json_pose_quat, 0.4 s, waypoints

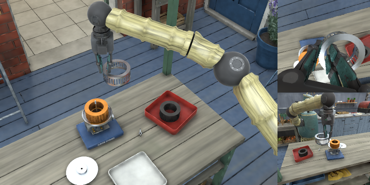R 964 -157 1060, 1 1 -100, -71 -70 -1, 21. Base. Camera 277 428 1808, 46 -53 -71, -75 -66 0
{"arm": {"position": [0.964, -0.157, 1.060], "rotation": [0.004, -0.922, 0.388, -0.002], "gripper": 0.021}, "base": [0.000, 0.000, 0.000]}

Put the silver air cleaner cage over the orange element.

{"arm": {"position": [0.947, -0.015, 1.048], "gripper": 0.000}}
